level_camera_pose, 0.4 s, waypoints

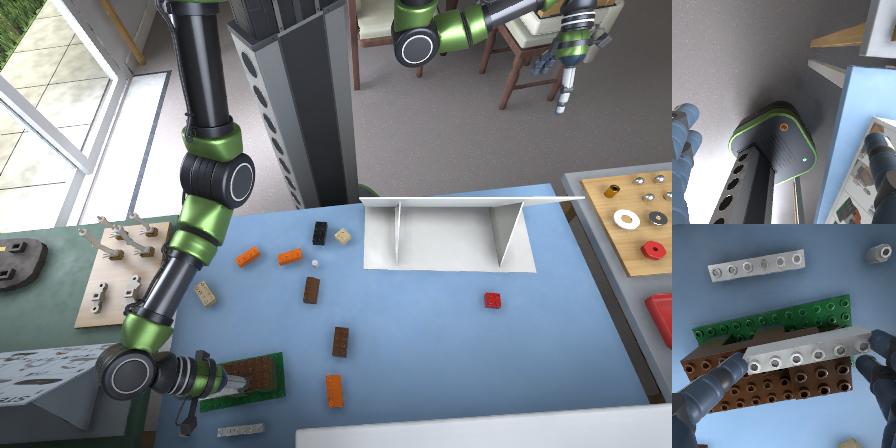R -311 779 83, 0 100 -3, -100 0 -4, 87, tips 0 -36 144, 12 70 143, -12 66 147. L 463 647 738, 0 100 0, 4 0 -100, 126, tips 0 75 145, 12 -74 147, -12 -74 147. Base. Camera 863, -9 86 51, 99 10 0
R422695271500600497400500496087t500500500i500500500m500500500 L616662434500600500504500400126t500500500i500500500m500500500 B500500500

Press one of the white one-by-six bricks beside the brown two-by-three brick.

R422694271501600497400501496072t500520495i500469504
